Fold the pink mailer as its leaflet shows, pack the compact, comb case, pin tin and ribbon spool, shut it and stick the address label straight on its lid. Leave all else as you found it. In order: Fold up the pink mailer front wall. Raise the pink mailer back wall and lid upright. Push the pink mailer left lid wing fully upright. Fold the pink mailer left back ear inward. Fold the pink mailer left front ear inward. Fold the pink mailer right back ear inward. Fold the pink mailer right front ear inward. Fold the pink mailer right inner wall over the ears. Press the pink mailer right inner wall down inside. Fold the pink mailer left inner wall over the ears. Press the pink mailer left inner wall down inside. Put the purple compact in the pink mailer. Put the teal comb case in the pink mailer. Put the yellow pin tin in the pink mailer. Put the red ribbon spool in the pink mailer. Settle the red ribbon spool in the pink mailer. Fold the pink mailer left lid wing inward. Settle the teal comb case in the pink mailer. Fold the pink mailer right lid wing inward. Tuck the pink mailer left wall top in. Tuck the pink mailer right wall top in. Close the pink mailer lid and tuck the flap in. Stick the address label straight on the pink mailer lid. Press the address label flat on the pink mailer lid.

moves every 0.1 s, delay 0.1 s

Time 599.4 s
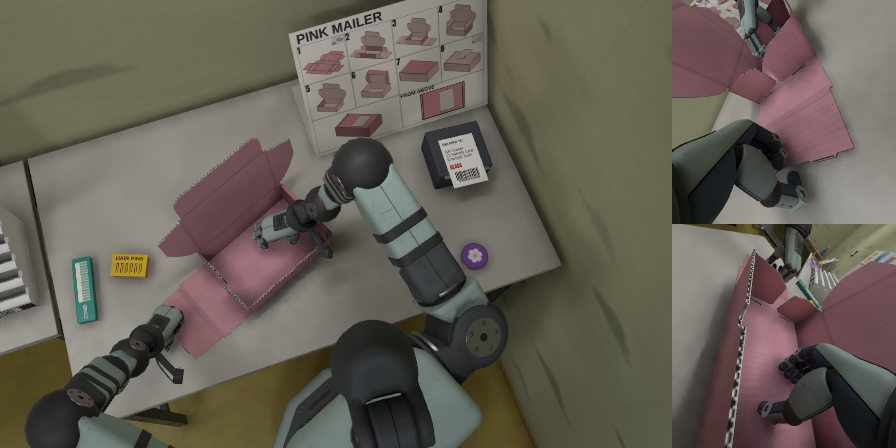C571 R469832354500600500400500491045t513511604i517570605m503568605r489569602e509720347 L416837308495600496468495406004t513485590i516474570m505463562r492466555e409725258

L503501503
L503502503
L503502502
L503501502
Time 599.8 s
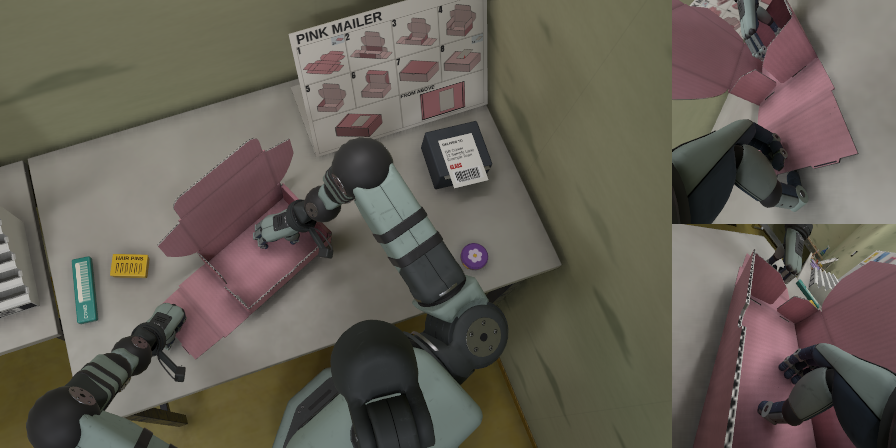C571 R469832354500600500400500491045t513511604i517570605m503568605r489569602e509720347 L417837309495600496468495405004t513485590i516474570m505463562r492466555e409725258

L504502502
L504502503
hold
L504501503
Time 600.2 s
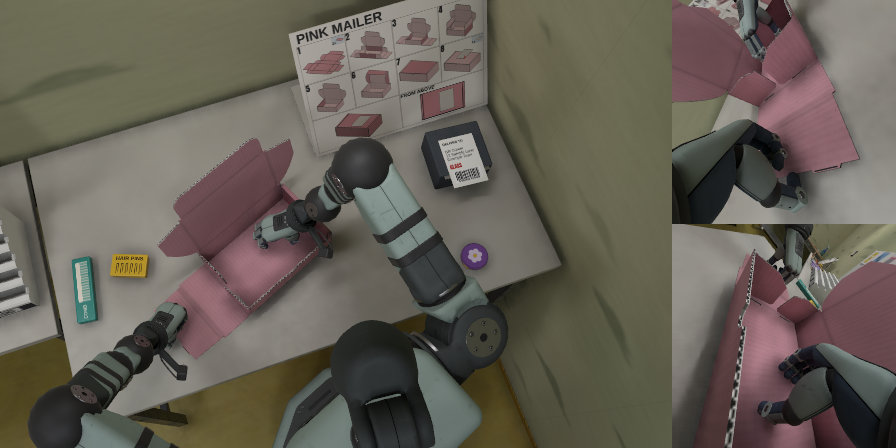C571 R469832354500600501400500491045t513511604i517570605m503568605r489569602e509720347 L418837309495600496468494405004t512486590i516474570m505463562r492466555e410725259

L505501504
L505501504
L505501505
L506501505
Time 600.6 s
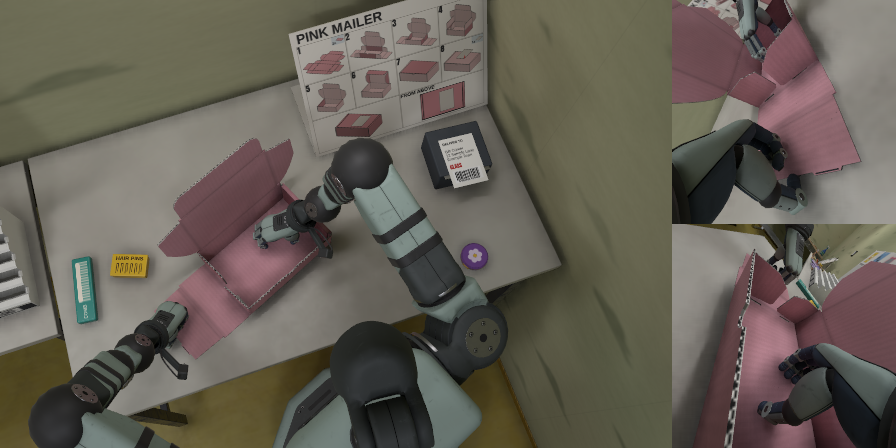C571 R469832354500600501400500491045t512511604i517570605m503568605r489569602e509720347 L418837310495600496468494406006t511487591i516474570m505463562r492466555e410725259

L505501504501500500500
L505502504
hold
hold
L502498502500500500500
